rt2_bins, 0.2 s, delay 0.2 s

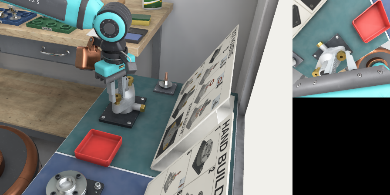R 642 236 98, 1 0 -100, -24 -97 0, 27. Camera 1038 -321 569, -39 72 -57, 87 49 3

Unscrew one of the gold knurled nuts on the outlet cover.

0 128 128 128 128 128 128 255
